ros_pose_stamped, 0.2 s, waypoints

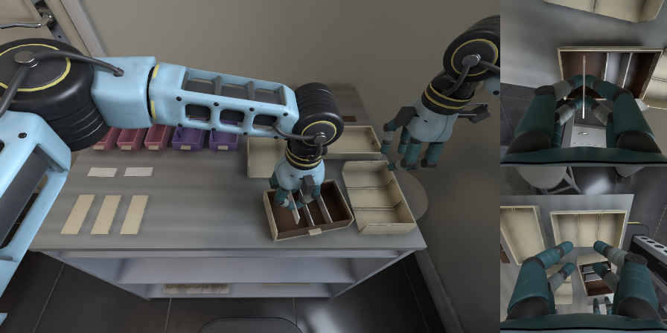R 437 -305 159, 0 0 -100, -100 0 0, 27, tips 18 -22 131, 19 22 131, -19 22 131, -19 -22 131. L 378 -89 98, 1 0 -100, 18 -98 0, 0, tips 19 7 130, 19 -6 130, -19 -6 131, -19 7 131. Base. Head 0 53. Camera 128 -2 535, 60 0 -80, 0 -100 0
right_pose: {position: {x: 0.4369, y: -0.3049, z: 0.1585}, orientation: {x: -0.708, y: 0.706, z: 0.002, w: 0.001}}
right_gripper: {position: 0.0272}
right_thumb: {thumb_x: 0.0185, thumb_y: -0.0219, thumb_z: 0.1308}
right_index: {index_x: 0.0186, index_y: 0.0215, index_z: 0.1306}
right_middle: {middle_x: -0.0186, middle_y: 0.0216, middle_z: 0.1310}
right_ring: {ring_x: -0.0186, ring_y: -0.0217, ring_z: 0.1310}
left_pose: {position: {x: 0.3785, y: -0.0892, z: 0.0976}, orientation: {x: 0.996, y: 0.092, z: 0.003, w: 0.001}}
left_gripper: {position: 0.0000}
left_thumb: {thumb_x: 0.0187, thumb_y: 0.0068, thumb_z: 0.1300}
left_index: {index_x: 0.0186, index_y: -0.0063, index_z: 0.1305}
left_middle: {middle_x: -0.0186, middle_y: -0.0063, middle_z: 0.1307}
left_ring: {ring_x: -0.0186, ring_y: 0.0067, ring_z: 0.1309}
base: {forward: 0.0000, left: 0.0000, turn_left: 0.000}
head: {pan: -0.001, tilt: 0.920}

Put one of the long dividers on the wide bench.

right_pose: {position: {x: 0.4369, y: -0.3048, z: 0.1584}, orientation: {x: -0.711, y: 0.703, z: 0.004, w: 0.002}}
right_gripper: {position: 0.0271}
right_thumb: {thumb_x: 0.0185, thumb_y: -0.0217, thumb_z: 0.1307}
right_index: {index_x: 0.0186, index_y: 0.0225, index_z: 0.1305}
right_middle: {middle_x: -0.0186, middle_y: 0.0230, middle_z: 0.1309}
right_ring: {ring_x: -0.0186, ring_y: -0.0218, ring_z: 0.1310}
left_pose: {position: {x: 0.3986, y: -0.0192, z: 0.1176}, orientation: {x: 0.998, y: 0.051, z: 0.002, w: -0.043}}
left_gripper: {position: 0.0006}
left_thumb: {thumb_x: 0.0187, thumb_y: -0.0037, thumb_z: 0.1247}
left_index: {index_x: 0.0186, index_y: 0.0110, index_z: 0.1208}
left_middle: {middle_x: -0.0186, middle_y: 0.0112, middle_z: 0.1209}
left_ring: {ring_x: -0.0186, ring_y: -0.0111, ring_z: 0.1209}
base: {forward: 0.0003, left: 0.0000, turn_left: 0.000}
